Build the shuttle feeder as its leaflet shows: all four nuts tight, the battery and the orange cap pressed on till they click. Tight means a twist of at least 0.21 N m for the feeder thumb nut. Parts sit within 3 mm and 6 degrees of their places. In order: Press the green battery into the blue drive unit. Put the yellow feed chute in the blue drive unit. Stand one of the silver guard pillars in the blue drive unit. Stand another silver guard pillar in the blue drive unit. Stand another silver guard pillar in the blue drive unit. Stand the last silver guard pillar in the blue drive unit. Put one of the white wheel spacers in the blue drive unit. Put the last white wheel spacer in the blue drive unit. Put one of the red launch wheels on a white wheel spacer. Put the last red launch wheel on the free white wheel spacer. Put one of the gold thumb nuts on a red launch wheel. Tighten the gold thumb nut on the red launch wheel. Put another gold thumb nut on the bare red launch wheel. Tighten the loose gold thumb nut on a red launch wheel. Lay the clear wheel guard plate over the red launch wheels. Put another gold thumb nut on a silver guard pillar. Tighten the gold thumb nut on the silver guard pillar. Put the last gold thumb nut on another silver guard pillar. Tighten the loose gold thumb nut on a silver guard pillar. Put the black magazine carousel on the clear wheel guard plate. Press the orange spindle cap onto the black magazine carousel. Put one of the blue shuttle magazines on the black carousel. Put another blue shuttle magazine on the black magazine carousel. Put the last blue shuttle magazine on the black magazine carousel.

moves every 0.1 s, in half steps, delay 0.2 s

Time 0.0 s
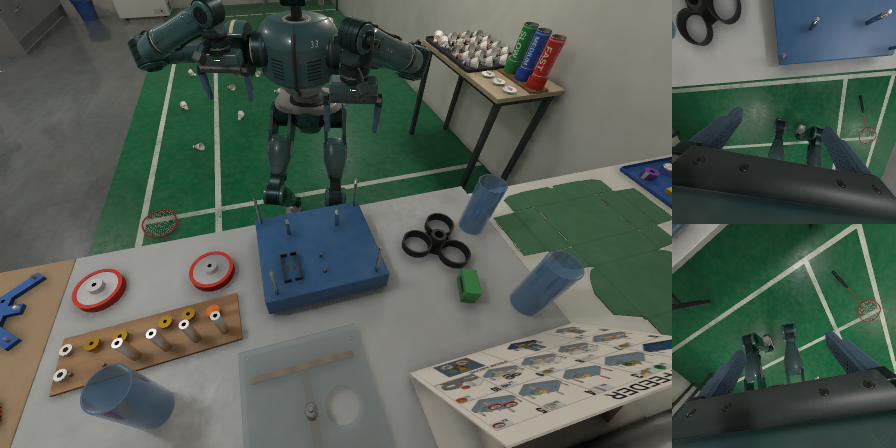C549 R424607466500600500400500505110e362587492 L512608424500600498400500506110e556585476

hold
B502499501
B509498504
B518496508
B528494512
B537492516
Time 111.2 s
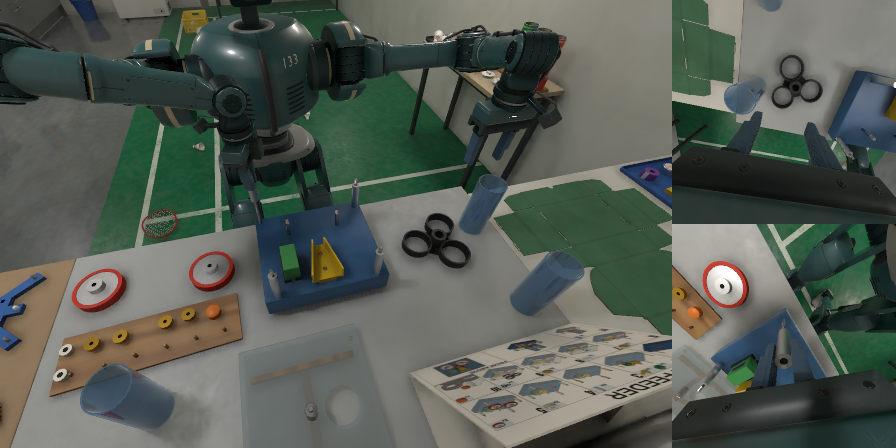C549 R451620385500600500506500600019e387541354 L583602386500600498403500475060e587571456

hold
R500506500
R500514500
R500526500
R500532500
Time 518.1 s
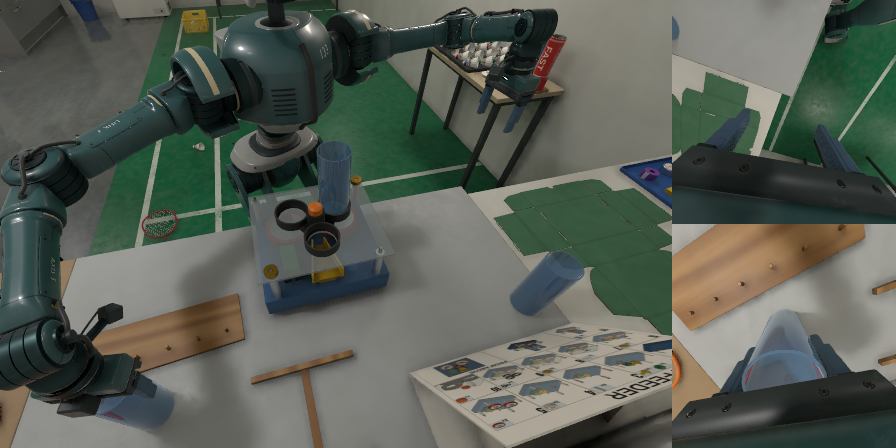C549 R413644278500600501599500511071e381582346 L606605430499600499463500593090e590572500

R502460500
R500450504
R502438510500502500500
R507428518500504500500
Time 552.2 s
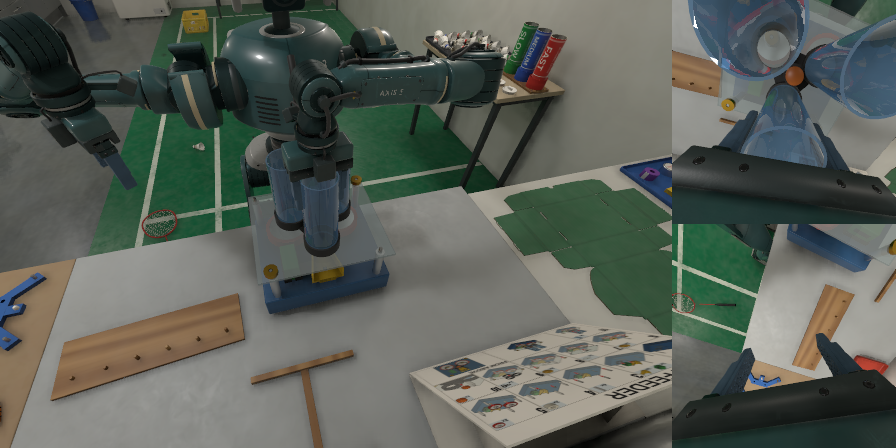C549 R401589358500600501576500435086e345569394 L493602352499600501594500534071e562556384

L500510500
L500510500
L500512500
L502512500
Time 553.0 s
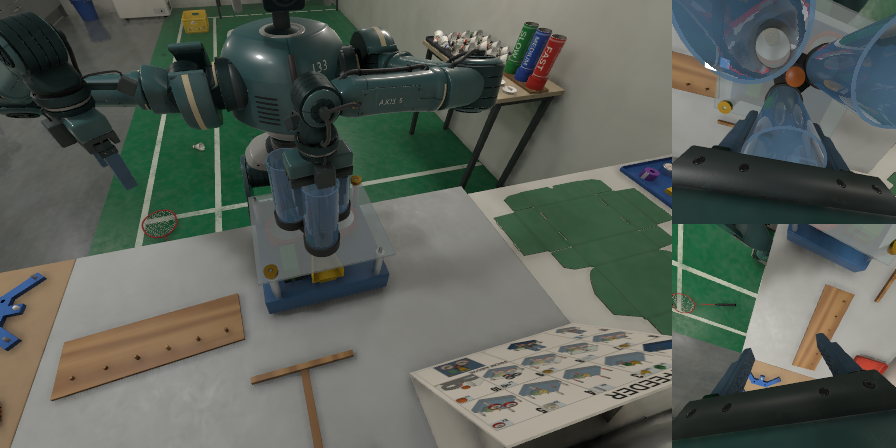C549 R401589358500600501576500435086e345569394 L493607352499600501594500534071e562558383

hold
hold
hold
L502504500500502500521
L502502500
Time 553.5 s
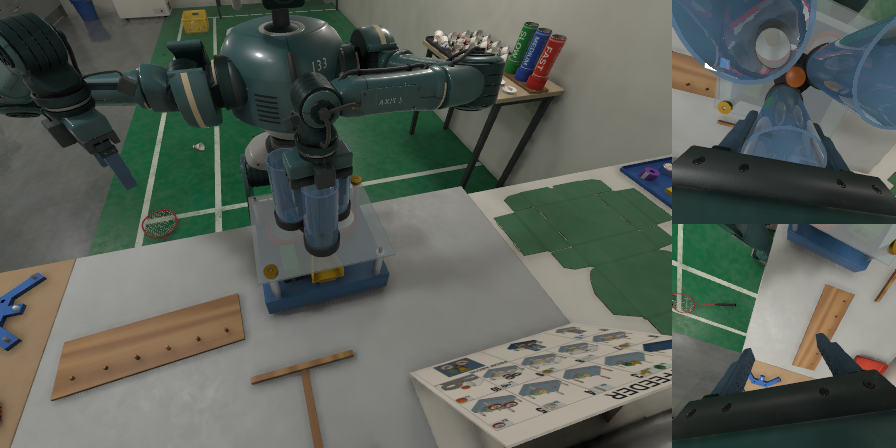C549 R401589358500600501576500435086e345569395 L493607352499600501594500534071e562557383

hold
L500498500
hold
L500498500
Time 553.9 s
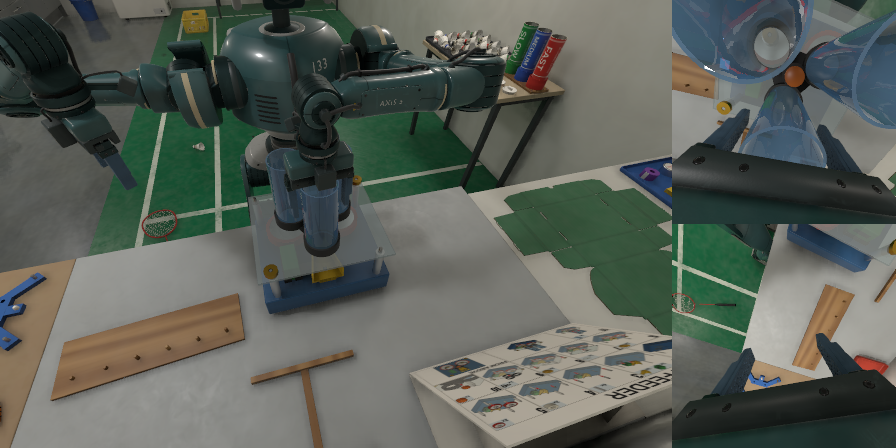C549 R401589358500600501576500435086e345569394 L494607352499600502594500534092e562558383

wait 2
L502492494
L504482488
L505470482
L509464474
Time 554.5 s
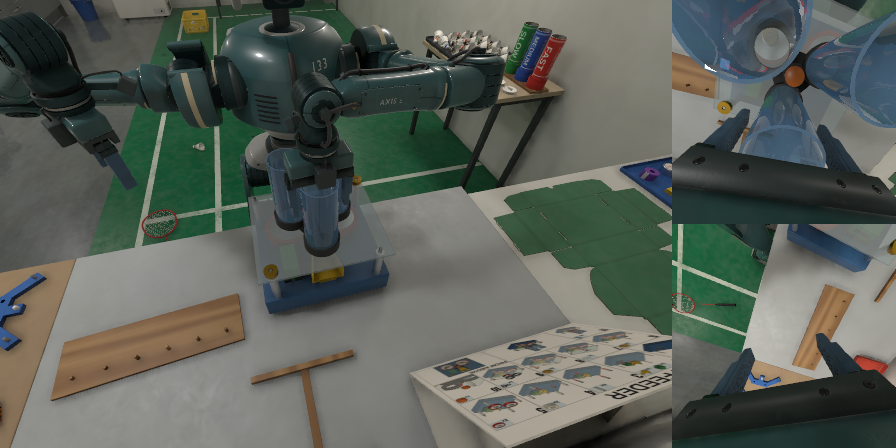C549 R401589358500600501576500435086e345569394 L494606352499600501594500534092e562557383

L513460461
L516460451
L522464447
L532470449500498500500
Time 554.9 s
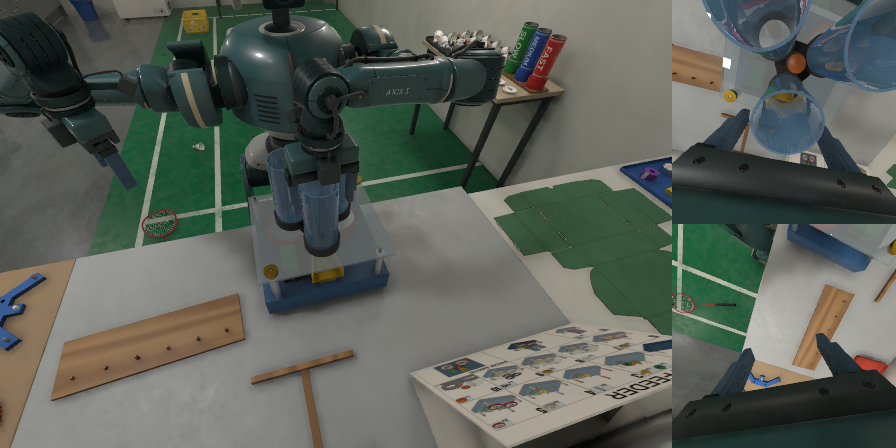C549 R401589358500600501576500435086e345569394 L496599346499600502594500534092e561555383

L553480466500492500500e514490511
L570488487498484500500
L586494511498480500500
L595496526500480500500
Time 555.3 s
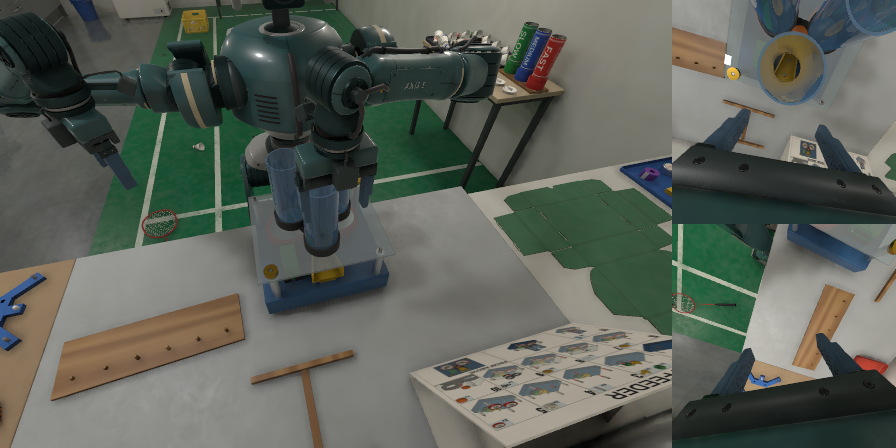C549 R401589358500600501576500435086e345569394 L501593337499600502594500535092e560553384

L597498532500478500500e574504551
L593498532500478500500e568504555
L589502535500478498500e562508556
L590506539502476498500e560512558
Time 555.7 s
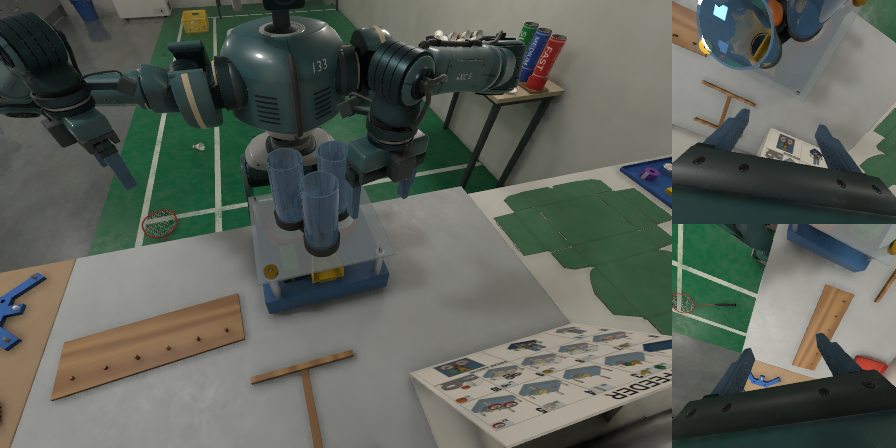C549 R401589358500600501576500435086e345569394 L519592340498600501588501547092e575554393

L588506543502474500500e559512564
L588504547500474500500e557514568
L586506549500474500500e551516570
L586506549502472500500e545516572
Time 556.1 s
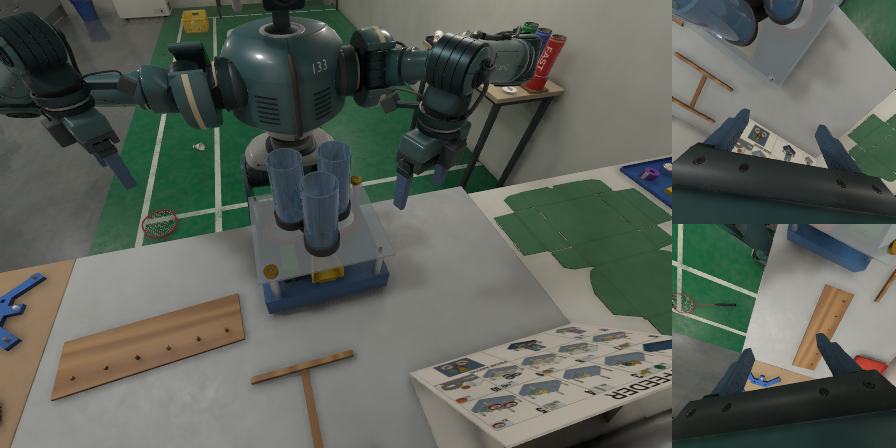C549 R401589358500600501576500435086e345569394 L541592349499600501577501564092e588556405

L586506549502472500500
L586504549500472500500
L586504549500474498500
L582506547500474498500
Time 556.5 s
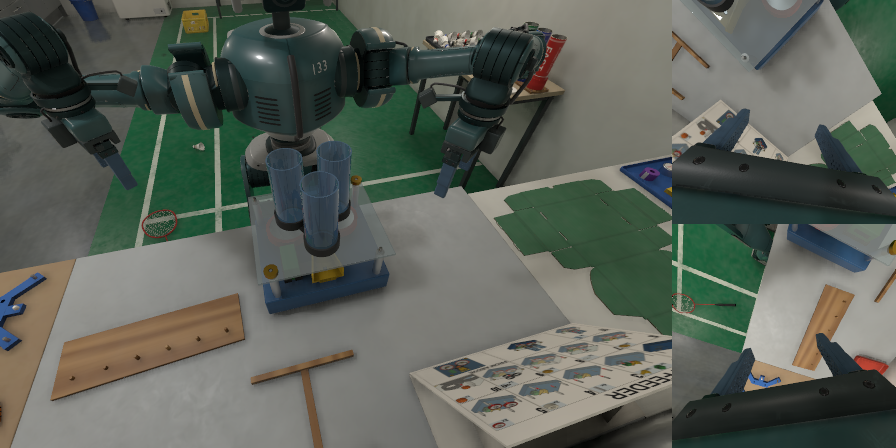C549 R401589358500600501576500435086e345570394 L559594359498600501563501578092e598560421

L562506538502480500500
L541504524502488500500
L520502511
L506500504500498500500
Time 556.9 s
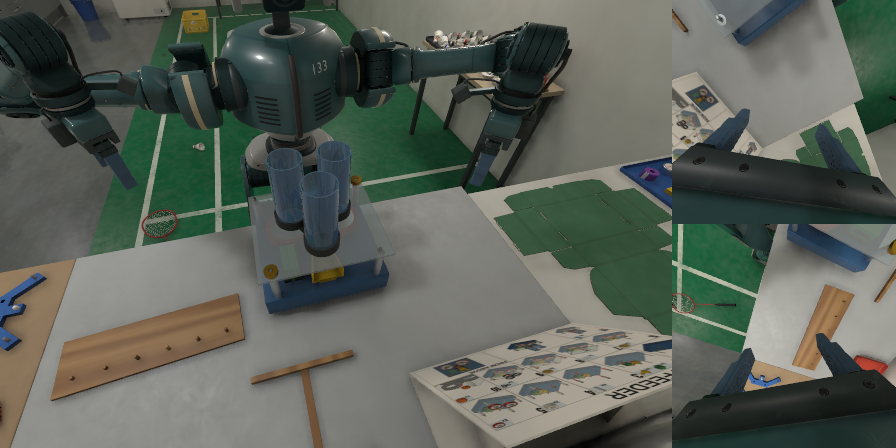C549 R401589358500600501576500435086e345569394 L575595369498600500548501588092e603565435

hold
hold
L500500500
hold
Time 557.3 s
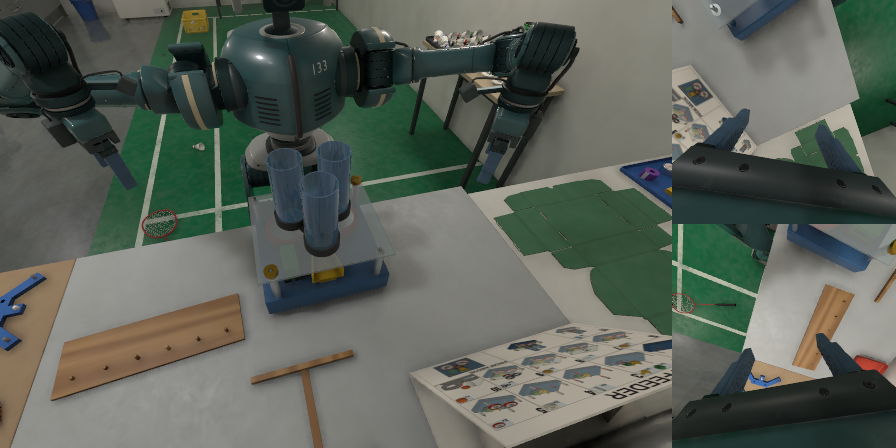C549 R401589358500600501576500435086e345569394 L578595370498600500546501589092e604566437

hold
hold
hold
hold
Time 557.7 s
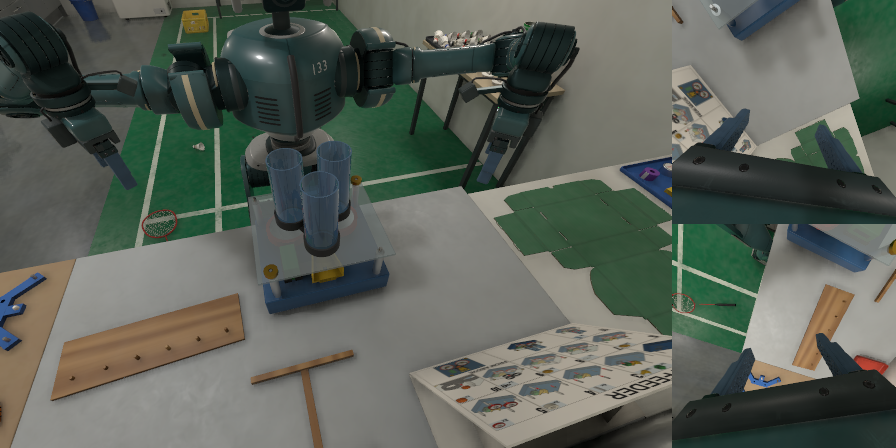C549 R401589358500600501576500435086e345569394 L578595370498600500546501589092e603566437

hold
hold
hold
hold
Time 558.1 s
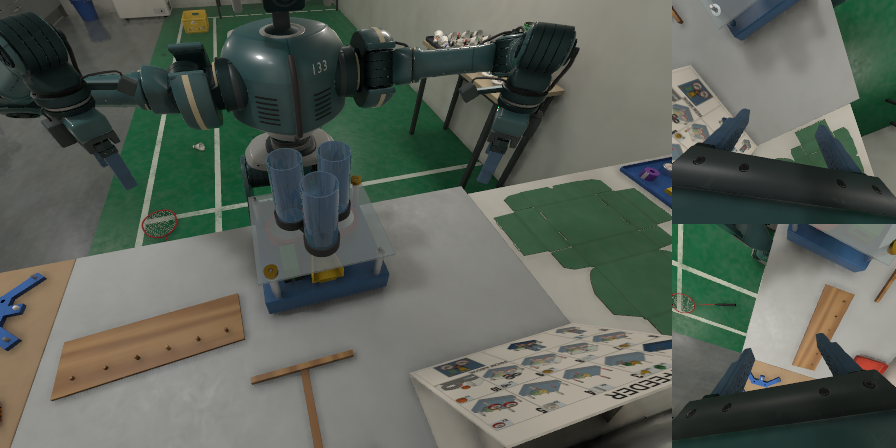C549 R401589358500600501576500435086e345569394 L578595370498600500546501589092e603566437

done
